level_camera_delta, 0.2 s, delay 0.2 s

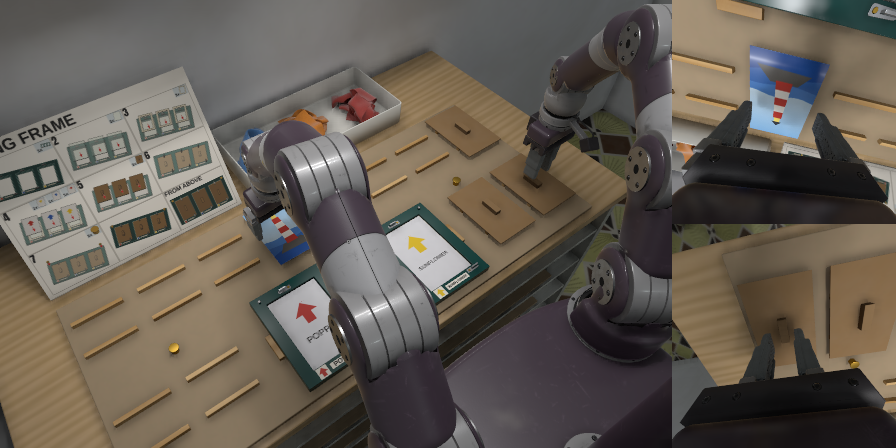R 407 781 779, 0 100 -1, -81 -1 -58, 30. L -128 781 646, -4 97 22, -81 10 -58, 86. Base. Camera 849, -1 78 63, 100 2 0

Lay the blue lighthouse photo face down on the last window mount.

R500500500 L498517501 B500500500
